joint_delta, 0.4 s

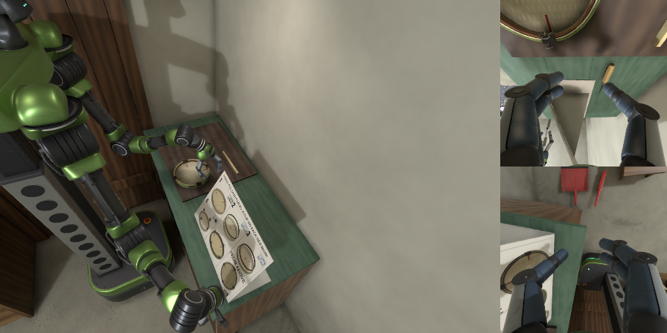R joints 73 26 88 42 -106 107, 309 -709 97, 0 0 -100, -97 -26 0, 46, tips 0 -32 146, 12 31 147, -12 31 147. L joints -39 17 102 -12 -72 -136, 528 -162 126, 7 -38 -92, 100 -3 8, 59, tips 0 39 146, 12 -37 147, -12 -37 147. Torso joints 595. Base. Camera 253 -890 1035, 38 56 -74, 88 -47 10

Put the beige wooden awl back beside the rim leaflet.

R500500500500500500501t500500500i500500500m500500500 L501499503501497499501t500500500i500500500m500500500 B500500500
